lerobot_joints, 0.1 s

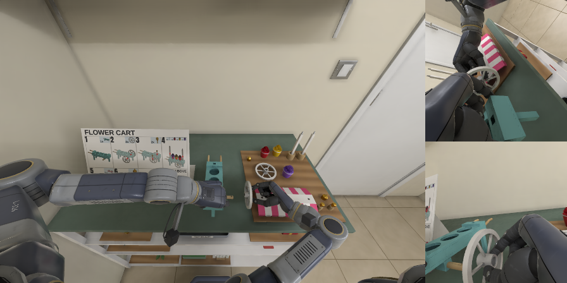R joints -69 28 124 112 57 -104 -33, 404 -146 91, 20 85 -49, 94 -2 35, 7, tips 16 30 124, 16 59 126, 6 45 63, -10 43 56, -22 42 51. L joints 39 82 -98 125 60 -49 -6, 359 -3 115, 37 -2 -93, 4 100 0, 44, tips 15 -7 124, 15 -86 126, 6 -45 63, -10 -43 56, -22 -42 51. Torso joints 539. Base. Head 0 41. Camera 117 0 608, 75 0 -66, 0 -100 0
{"right_j1.pos": -68.6, "right_j2.pos": 27.6, "right_j3.pos": 123.6, "right_j4.pos": 111.7, "right_j5.pos": 57.4, "right_j6.pos": -103.6, "right_j7.pos": -33.1, "right_grip.pos": 7, "right_thumb_x.pos": 15.6, "right_thumb_y.pos": 30.0, "right_thumb_z.pos": 123.9, "right_index_x.pos": 15.6, "right_index_y.pos": 59.0, "right_index_z.pos": 125.6, "right_middle_x.pos": 6.5, "right_middle_y.pos": 45.3, "right_middle_z.pos": 63.0, "right_ring_x.pos": -9.8, "right_ring_y.pos": 42.7, "right_ring_z.pos": 55.9, "right_little_x.pos": -21.9, "right_little_y.pos": 41.9, "right_little_z.pos": 50.6, "left_j1.pos": 39.4, "left_j2.pos": 82.0, "left_j3.pos": -98.2, "left_j4.pos": 124.8, "left_j5.pos": 60.4, "left_j6.pos": -48.7, "left_j7.pos": -6.1, "left_grip.pos": 46, "left_thumb_x.pos": 15.2, "left_thumb_y.pos": -6.6, "left_thumb_z.pos": 124.4, "left_index_x.pos": 14.9, "left_index_y.pos": -85.6, "left_index_z.pos": 125.6, "left_middle_x.pos": 6.1, "left_middle_y.pos": -45.2, "left_middle_z.pos": 62.7, "left_ring_x.pos": -10.2, "left_ring_y.pos": -43.4, "left_ring_z.pos": 55.6, "left_little_x.pos": -22.0, "left_little_y.pos": -41.8, "left_little_z.pos": 50.9, "t1.pos": 538.6, "forward.pos": 0.0, "left.pos": 0.0, "turn_left.pos": 0.0, "pan.pos": 0.0, "tilt.pos": 41.3}

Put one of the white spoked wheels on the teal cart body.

{"right_j1.pos": -72.0, "right_j2.pos": 30.4, "right_j3.pos": 126.8, "right_j4.pos": 111.2, "right_j5.pos": 55.1, "right_j6.pos": -102.7, "right_j7.pos": -36.9, "right_grip.pos": 0, "right_thumb_x.pos": 16.4, "right_thumb_y.pos": 44.3, "right_thumb_z.pos": 119.2, "right_index_x.pos": 17.8, "right_index_y.pos": 44.8, "right_index_z.pos": 120.5, "right_middle_x.pos": 6.5, "right_middle_y.pos": 45.3, "right_middle_z.pos": 63.0, "right_ring_x.pos": -9.9, "right_ring_y.pos": 42.9, "right_ring_z.pos": 55.9, "right_little_x.pos": -21.5, "right_little_y.pos": 42.0, "right_little_z.pos": 50.5, "left_j1.pos": 39.5, "left_j2.pos": 82.0, "left_j3.pos": -98.2, "left_j4.pos": 124.8, "left_j5.pos": 60.4, "left_j6.pos": -48.7, "left_j7.pos": -6.1, "left_grip.pos": 30, "left_thumb_x.pos": 16.0, "left_thumb_y.pos": -27.0, "left_thumb_z.pos": 122.9, "left_index_x.pos": 16.4, "left_index_y.pos": -64.6, "left_index_z.pos": 123.7, "left_middle_x.pos": 6.1, "left_middle_y.pos": -44.4, "left_middle_z.pos": 62.5, "left_ring_x.pos": -10.5, "left_ring_y.pos": -42.9, "left_ring_z.pos": 55.8, "left_little_x.pos": -21.4, "left_little_y.pos": -41.2, "left_little_z.pos": 51.0, "t1.pos": 538.6, "forward.pos": 0.0, "left.pos": 0.1, "turn_left.pos": 0.0, "pan.pos": 0.0, "tilt.pos": 41.3}
